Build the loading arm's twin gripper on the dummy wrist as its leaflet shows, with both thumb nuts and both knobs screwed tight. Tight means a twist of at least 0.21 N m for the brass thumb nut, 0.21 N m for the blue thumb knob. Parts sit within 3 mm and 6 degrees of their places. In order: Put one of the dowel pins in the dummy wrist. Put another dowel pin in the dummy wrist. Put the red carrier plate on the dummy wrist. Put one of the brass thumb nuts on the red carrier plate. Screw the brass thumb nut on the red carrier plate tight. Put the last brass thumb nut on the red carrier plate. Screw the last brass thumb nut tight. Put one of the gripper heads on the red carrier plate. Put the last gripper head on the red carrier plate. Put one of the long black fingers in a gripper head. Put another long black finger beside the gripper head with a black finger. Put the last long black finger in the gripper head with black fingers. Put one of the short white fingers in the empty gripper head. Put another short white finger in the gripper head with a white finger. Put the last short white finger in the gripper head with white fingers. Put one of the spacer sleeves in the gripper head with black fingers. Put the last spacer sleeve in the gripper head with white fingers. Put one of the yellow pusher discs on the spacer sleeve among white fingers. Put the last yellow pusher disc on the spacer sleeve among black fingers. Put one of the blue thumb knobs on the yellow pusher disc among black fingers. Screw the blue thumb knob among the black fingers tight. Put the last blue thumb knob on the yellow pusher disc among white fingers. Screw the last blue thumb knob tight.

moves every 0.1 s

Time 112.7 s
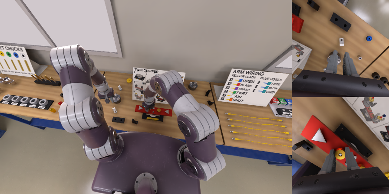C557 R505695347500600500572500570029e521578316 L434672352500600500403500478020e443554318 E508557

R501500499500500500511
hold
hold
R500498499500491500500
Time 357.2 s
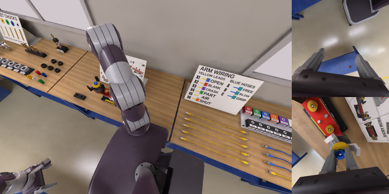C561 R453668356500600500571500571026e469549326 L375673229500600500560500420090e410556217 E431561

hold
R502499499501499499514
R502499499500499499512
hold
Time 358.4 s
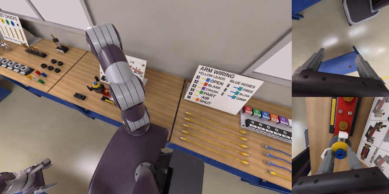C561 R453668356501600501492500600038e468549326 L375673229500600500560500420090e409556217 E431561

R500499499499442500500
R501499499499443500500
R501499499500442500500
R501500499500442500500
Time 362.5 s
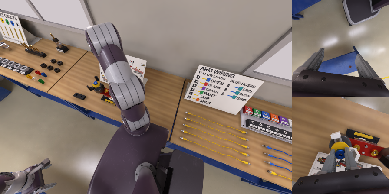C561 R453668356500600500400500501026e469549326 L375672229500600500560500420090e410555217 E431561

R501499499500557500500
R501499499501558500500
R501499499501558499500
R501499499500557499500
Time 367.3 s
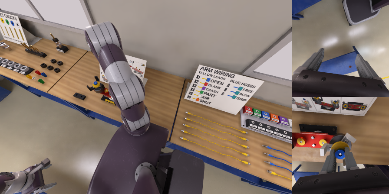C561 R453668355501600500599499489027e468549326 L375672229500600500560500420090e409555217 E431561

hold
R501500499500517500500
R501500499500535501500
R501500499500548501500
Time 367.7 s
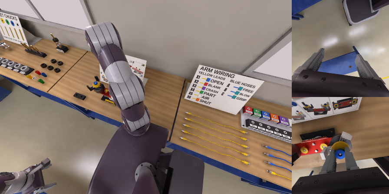C561 R453668356500600500590500456027e468549327 L375672229500600500560500420090e410555217 E431561

R501500499500554500500
R501500499500557500500
R501500499501557500500
R502500499501558500500
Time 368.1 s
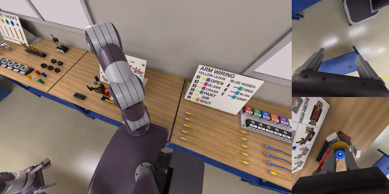C561 R453668356501600500525500403027e468549326 L375672229500600500560500420090e410555217 E431561

R502500499501557500500
R502500499500557500500
R501500499500558500500
R501500499501557500500
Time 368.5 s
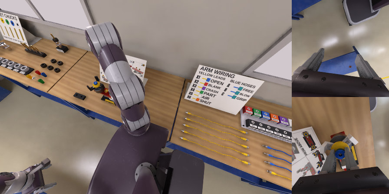C561 R453668356501600500443500418027e469549326 L375672229500600500560500420090e410555217 E431561

R501500499501557500500
R501500499501558500500
R501500499500558500500
R501500499500558500500
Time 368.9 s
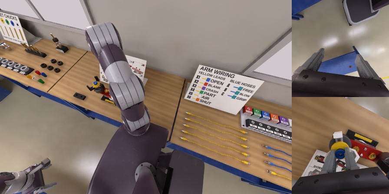C561 R453668356500600500401500490027e468549326 L375672229500600500560500420090e410555217 E431561

R501500498501558500500
R501500498501558500500
R501500498500558500500
R501500499500558500500
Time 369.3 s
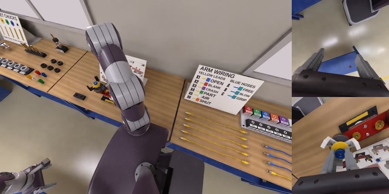C561 R453668356500600500428500569027e468549326 L375672229500600500560500420090e409555217 E431561

R501500499500558500500
R501500499500558500500
R500500499500558500500
R500500499500557500500
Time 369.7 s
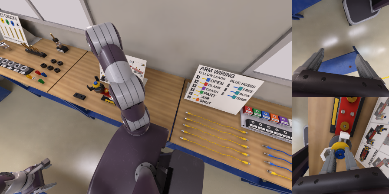C561 R453668356500600500506500600027e468549327 L375672229500600500560500420090e409555217 E431561

R500500499500556500500
R500500499500550500500
R500500499500542500500
R500500499500525500500
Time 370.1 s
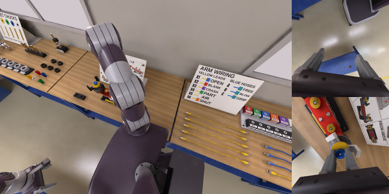C561 R453668356500600500568500573027e468549327 L375672229500600500560500420090e409555217 E431561

hold
hold
hold
R500500499500500500515
R500500499500500500511
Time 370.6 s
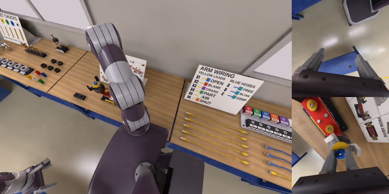C561 R453668356500600500571500571035e468549326 L375672229500600500560500420090e409555217 E431561

hold
hold
R501498500501490500500
R501498500500474500500
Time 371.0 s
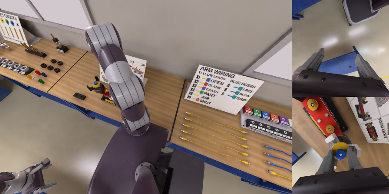C561 R453668356500600500566499575038e468549326 L375672229500600500560500420090e410555217 E431561

R501499499500460500500
R501500499500450500500
R501499499500444500500
R501499499500442500500
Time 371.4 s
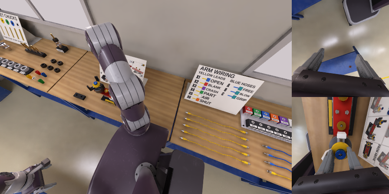C561 R453668356500600500502500600038e468549326 L375672229500600500560500420090e410555217 E431561

R501499499500442500500
R501499499500443500500
R501499499499442500500
R501499499499442500500
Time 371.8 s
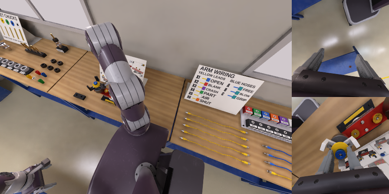C561 R453668356500600500424500565038e468549327 L375672229500600500560500420090e409555217 E431561

R501499499500443500500
R501499499500443500500
R501499499500443500500
R501499499500442500500
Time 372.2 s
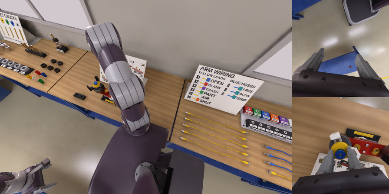C561 R453668356500600500401500485038e468549327 L375672229500600500560500420090e410555217 E431561

R501499499500443500500
R501499499500442500500
R501499499500442499500
R501499499500442499500
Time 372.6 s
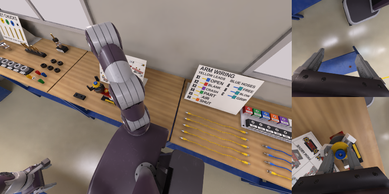C561 R453668356500600500447500415038e468549327 L375672229500600500560500420090e409555217 E431561

R501499499500442500500
R501499499500442500500
R501499499500443500500
R501499499500442500500
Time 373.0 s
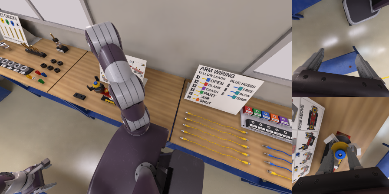C561 R453668356500600500530500405038e468549327 L375672229500600500560500420090e409555217 E431561

R501499499500442500500
R501499499500442500500
R501499499500446500500
R501499499500453500500
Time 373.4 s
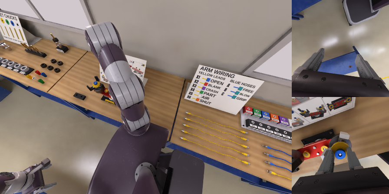C561 R453668356500600500592500460038e468549327 L375672229500600500560500420090e410555217 E431561

R501499499500468500462
R501499499500485500500
hold
hold
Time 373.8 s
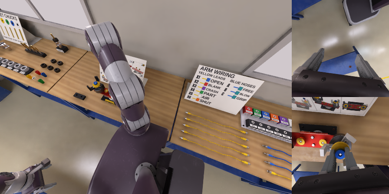C561 R453668355501600500599499489027e468549327 L375672229500600500560500420090e410555217 E431561

hold
hold
R501499499500517500500
R501500499500535500500
R501500499501547500500
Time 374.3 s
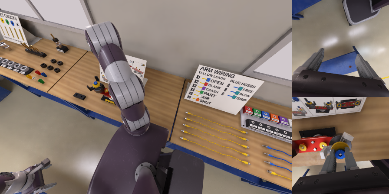C561 R453668356501600500593499464027e468549327 L375672229500600500560500420090e410555217 E431561

R501500499501554500500
R501500499500557500500
R501500499500558501500
R501500499501558500500
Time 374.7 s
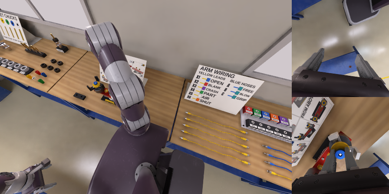C561 R453668356500600500537500407027e468549327 L375672229500600500560500420090e410555217 E431561

R501500499501559500500
R501500499501557500500
R501500499501558501500
R501500499501558501500
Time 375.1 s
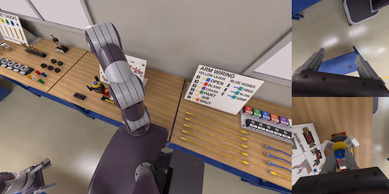C561 R453668356500600500453500412027e468549327 L375672229500600500560500420090e410555217 E431561

R501500499500558500500
R501500499500557500500
R501500499500558500500
R501500499500558500500
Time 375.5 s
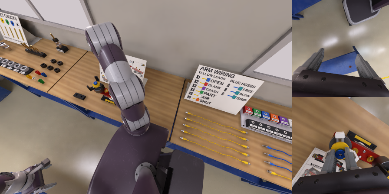C561 R453668356500600500402500480027e468549327 L375672229500600500560500420090e410555217 E431561

R501500499501557500500
R501500499501558500500
R501500499500558500500
R501500499500558500500
